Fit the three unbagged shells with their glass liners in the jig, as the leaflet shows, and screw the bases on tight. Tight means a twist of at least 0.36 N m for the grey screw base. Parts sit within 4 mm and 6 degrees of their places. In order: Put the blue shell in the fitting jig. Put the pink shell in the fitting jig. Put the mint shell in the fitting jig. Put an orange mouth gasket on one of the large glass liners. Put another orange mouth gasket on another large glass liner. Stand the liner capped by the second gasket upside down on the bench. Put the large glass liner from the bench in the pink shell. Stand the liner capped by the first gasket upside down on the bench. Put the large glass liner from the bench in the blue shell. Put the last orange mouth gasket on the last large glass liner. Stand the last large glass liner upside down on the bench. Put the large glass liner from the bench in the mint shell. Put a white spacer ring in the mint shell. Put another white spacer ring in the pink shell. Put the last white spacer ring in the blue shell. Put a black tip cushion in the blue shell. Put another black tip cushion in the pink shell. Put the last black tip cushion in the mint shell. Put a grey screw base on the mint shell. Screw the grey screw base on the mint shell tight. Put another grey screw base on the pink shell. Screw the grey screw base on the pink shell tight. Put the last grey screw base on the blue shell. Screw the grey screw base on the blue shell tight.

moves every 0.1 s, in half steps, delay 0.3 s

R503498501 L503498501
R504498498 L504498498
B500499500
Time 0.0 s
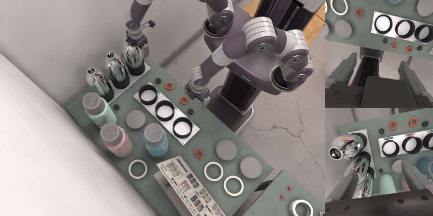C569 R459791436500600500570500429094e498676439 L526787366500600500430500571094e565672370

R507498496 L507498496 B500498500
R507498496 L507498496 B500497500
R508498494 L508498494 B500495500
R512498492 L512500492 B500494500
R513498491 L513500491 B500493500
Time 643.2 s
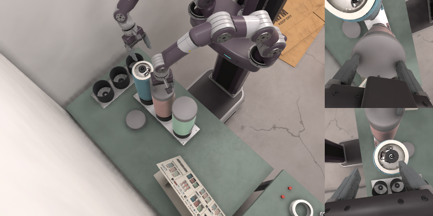C569 R464783425529591469428500430084e492682461 L487797386500600500598500517083e542699398

L504532500500510500500
L502534499500512500500
L502534499500512500500
L504532498500510500500
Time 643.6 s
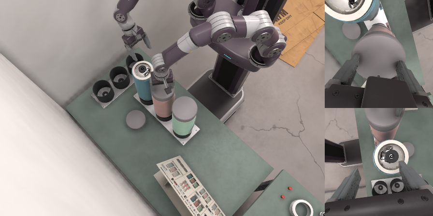C569 R464783425529591469428500430084e492682461 L487797386500600500599500513083e542699398

L498502496500500500500
hold
hold
hold
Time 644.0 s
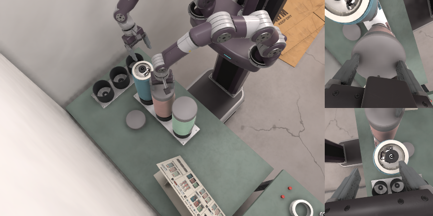C569 R464783425529591469428500430084e492682461 L487797386500600500600500509083e542699398

L505502502
hold
hold
hold
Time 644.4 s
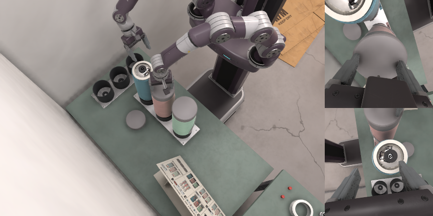C569 R463783425530591470428500430084e492682461 L486797386500600500599500510083e542699398

L503508501
L504518500
L504528500
L503536501
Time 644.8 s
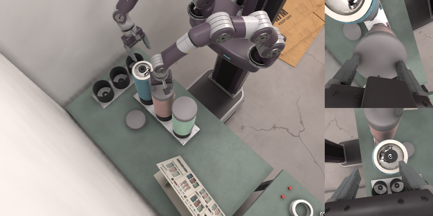C569 R463783425530591470428500430084e492682461 L486797386500600500599500510083e542699398

L503540501
hold
hold
L504538498
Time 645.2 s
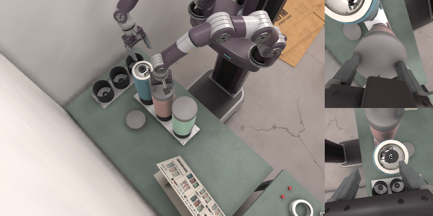C569 R464783425529591469428500430084e492682461 L486797386500600500599500510083e541700397

L504536498500502500500
L504534498500506500500
L504534500500508500500
L504534500500510500500
L504532500500510500500
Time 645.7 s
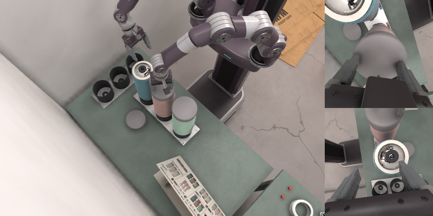C569 R464783425529591469428500430084e492682461 L486797386500600500599500510083e541700397

L504532500500510500500
L504534500500510500500
hold
hold
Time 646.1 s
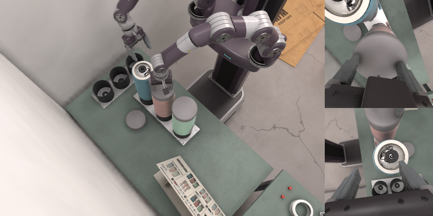C569 R464783425529591469428500430084e492682461 L486797386500600500600500506083e541700397

L503520501
L503502501
L502478499
L503454501500502500503
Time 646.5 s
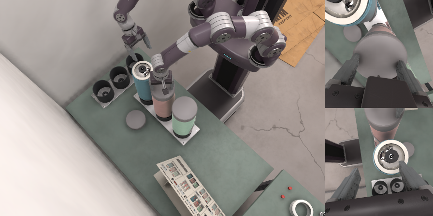C569 R464783425529591469428500430084e492682461 L486797386500600500600500504083e541700397

R507496501 L507452501500496500503
R511496499500500500503 L513468498503488501496
R511498495 L514478493504478500500
R511500490500500500494 L516484487504472500500
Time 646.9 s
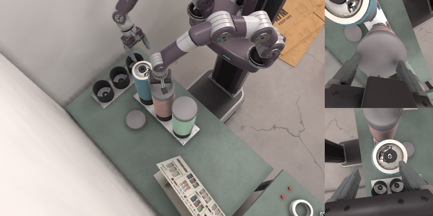C569 R463783425530591470428500430084e492682461 L486794386500600500600500503083e543697398

R514500488 L520486486505466502500
R518498486 L524488485508464503500
R520498486 L528490484508466503500
R519500484 L528494481508468503496
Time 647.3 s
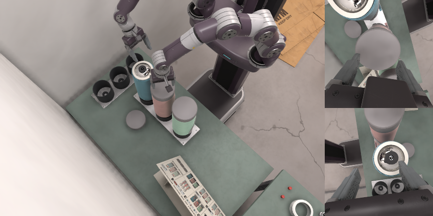C569 R464783424530590470428500430081e492682460 L489787384500600502598500517081e546693397

R520500478 L528496481511472503500
R525500474500500500496 L530496480512476505500
R535498467 L537498476513480507500
R544496455 L544498473513482509497
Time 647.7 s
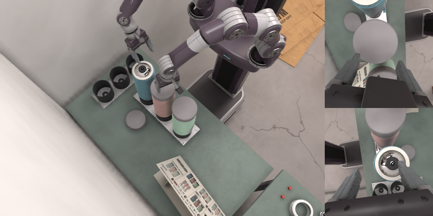C569 R468783421530591470428500430081e494681459 L494785381496600507591500542077e551690394

R552496444 L550496470517482511500
R559498439498500501496 L556498469518482513500
R562498432 L558498468519484515500
R561496431 L557496466519486515500
